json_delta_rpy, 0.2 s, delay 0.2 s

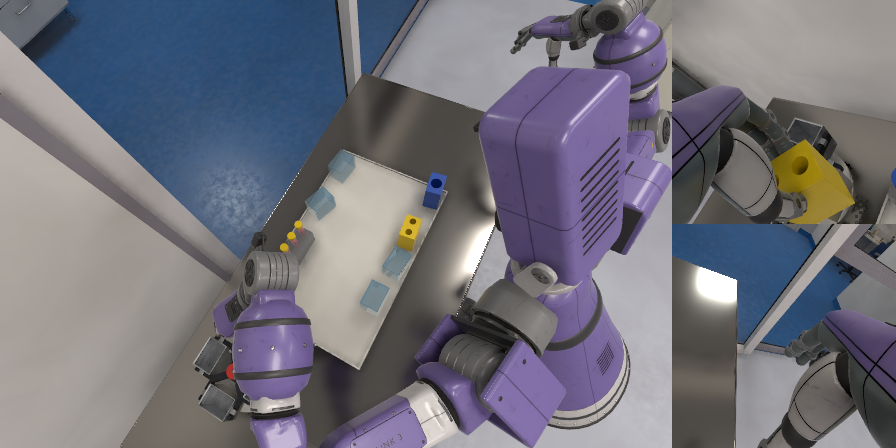R 323 -518 282, 0 0 -100, 96 -27 0, 96, tips 15 -12 123, 21 106 124, 4 106 125, -12 107 122. L 438 380 274, 0 -1 -100, -41 -91 1, 37, tips 15 -20 124, 24 -72 125, 6 -72 125, -10 -43 56. Base. Camera 150 319 1030, 34 -25 -91, -76 -64 -11

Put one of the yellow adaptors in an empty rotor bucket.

{"left": {"position": {"x": -20.0, "y": 27.9, "z": -4.7}, "rotation": {"roll": 0.1, "pitch": -0.4, "yaw": -15.2}, "grip": 0.23}}
